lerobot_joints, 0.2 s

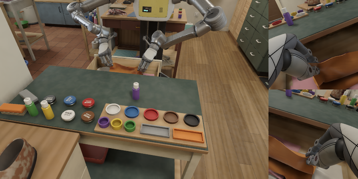R joints 19 71 -37 123 -146 45 -105, 513 -248 768, 14 37 -92, 99 -10 11, 0, tips 17 42 136, 25 54 136, 6 52 136, -11 52 131. L joints 74 37 -112 119 0 -63 138, 543 -39 770, 11 -37 -92, -98 10 -16, 0, tips 17 -44 135, 25 -57 137, 6 -55 135, -11 -52 131. Torso joints 650. Base. Camera 1506 62 1376, -77 -11 -63, -15 99 0
{"right_j1.pos": 18.6, "right_j2.pos": 70.7, "right_j3.pos": -37.0, "right_j4.pos": 123.2, "right_j5.pos": -146.5, "right_j6.pos": 45.4, "right_j7.pos": -105.0, "right_grip.pos": 0, "right_thumb_x.pos": 17.0, "right_thumb_y.pos": 41.9, "right_thumb_z.pos": 135.7, "right_index_x.pos": 25.5, "right_index_y.pos": 53.8, "right_index_z.pos": 135.6, "right_middle_x.pos": 6.3, "right_middle_y.pos": 52.2, "right_middle_z.pos": 136.1, "right_ring_x.pos": -10.9, "right_ring_y.pos": 51.7, "right_ring_z.pos": 130.9, "left_j1.pos": 74.3, "left_j2.pos": 37.4, "left_j3.pos": -111.7, "left_j4.pos": 118.8, "left_j5.pos": -0.3, "left_j6.pos": -63.1, "left_j7.pos": 137.7, "left_grip.pos": 0, "left_thumb_x.pos": 17.4, "left_thumb_y.pos": -43.7, "left_thumb_z.pos": 134.6, "left_index_x.pos": 24.7, "left_index_y.pos": -57.3, "left_index_z.pos": 136.6, "left_middle_x.pos": 5.9, "left_middle_y.pos": -55.0, "left_middle_z.pos": 135.1, "left_ring_x.pos": -11.2, "left_ring_y.pos": -51.7, "left_ring_z.pos": 131.4, "t1.pos": 649.8, "forward.pos": 0.0, "left.pos": 0.0, "turn_left.pos": 0.0}

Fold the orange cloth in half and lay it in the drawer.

{"right_j1.pos": 20.6, "right_j2.pos": 71.5, "right_j3.pos": -37.1, "right_j4.pos": 122.6, "right_j5.pos": -143.8, "right_j6.pos": 45.5, "right_j7.pos": -105.8, "right_grip.pos": 0, "right_thumb_x.pos": 19.0, "right_thumb_y.pos": 59.0, "right_thumb_z.pos": 129.7, "right_index_x.pos": 23.4, "right_index_y.pos": 44.2, "right_index_z.pos": 132.1, "right_middle_x.pos": 6.2, "right_middle_y.pos": 47.9, "right_middle_z.pos": 133.5, "right_ring_x.pos": -10.9, "right_ring_y.pos": 52.0, "right_ring_z.pos": 131.3, "left_j1.pos": 76.0, "left_j2.pos": 38.3, "left_j3.pos": -111.1, "left_j4.pos": 119.3, "left_j5.pos": 1.8, "left_j6.pos": -61.8, "left_j7.pos": 137.4, "left_grip.pos": 0, "left_thumb_x.pos": 18.4, "left_thumb_y.pos": -56.7, "left_thumb_z.pos": 130.6, "left_index_x.pos": 22.9, "left_index_y.pos": -48.1, "left_index_z.pos": 133.4, "left_middle_x.pos": 5.9, "left_middle_y.pos": -52.0, "left_middle_z.pos": 134.1, "left_ring_x.pos": -11.2, "left_ring_y.pos": -51.6, "left_ring_z.pos": 131.4, "t1.pos": 651.8, "forward.pos": 0.0, "left.pos": 0.1, "turn_left.pos": 0.0}
